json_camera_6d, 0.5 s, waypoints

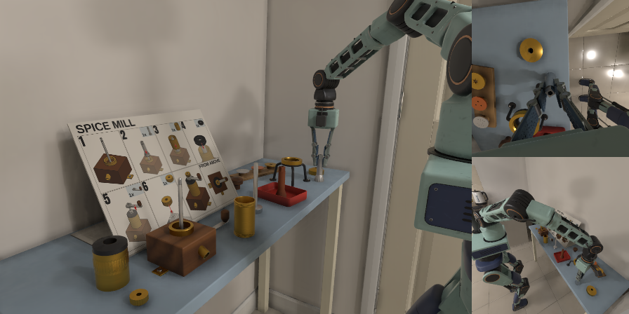R 301 12 1164, -1 97 23, 91 10 -40, 19. Base. Camera 357, 1 -97 -23
{"arm": {"position": [0.301, 0.012, 1.164], "rotation": [0.411, -0.211, 0.887, 0.911, 0.104, -0.398], "gripper": 0.019}, "base": [0.000, 0.000, 0.000]}

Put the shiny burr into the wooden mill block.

{"arm": {"position": [0.290, -0.056, 1.134], "rotation": [0.455, -0.206, 0.867, 0.891, 0.115, -0.440], "gripper": 0.011}, "base": [0.000, 0.000, 0.000]}
